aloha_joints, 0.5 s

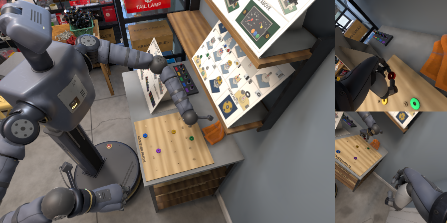R joints 36 77 -19 123 92 -73 -1, 441 -300 352, 0 0 -100, 76 64 0, 11, tips 17 28 107, 17 66 108, 6 43 74, -10 40 66, -21 39 60. L joints 71 23 -98 63 63 -101 152, 571 259 71, 0 0 -100, 29 -96 0, 11, tips 18 -28 106, 18 -65 108, 6 -45 63, -10 -41 56, -22 -41 51. Torso joints 790. Base. Camera 662 -400 1082, -19 55 -81, 95 31 -1
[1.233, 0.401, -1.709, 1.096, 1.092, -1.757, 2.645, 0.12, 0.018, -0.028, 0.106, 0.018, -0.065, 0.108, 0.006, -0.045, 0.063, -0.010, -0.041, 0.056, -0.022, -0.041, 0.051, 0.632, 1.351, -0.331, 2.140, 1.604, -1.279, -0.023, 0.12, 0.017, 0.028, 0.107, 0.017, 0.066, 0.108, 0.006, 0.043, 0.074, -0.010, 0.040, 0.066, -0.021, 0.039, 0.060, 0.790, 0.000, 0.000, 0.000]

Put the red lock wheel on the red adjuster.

[1.239, 0.579, -1.705, 0.956, 1.041, -1.590, 2.373, 0.00, 0.017, -0.031, 0.104, 0.019, -0.060, 0.106, 0.006, -0.045, 0.062, -0.010, -0.042, 0.056, -0.022, -0.042, 0.051, 0.631, 1.352, -0.331, 2.142, 1.603, -1.278, -0.023, 0.12, 0.017, 0.028, 0.107, 0.017, 0.066, 0.108, 0.006, 0.043, 0.073, -0.010, 0.040, 0.066, -0.021, 0.039, 0.059, 0.790, 0.000, 0.000, 0.000]
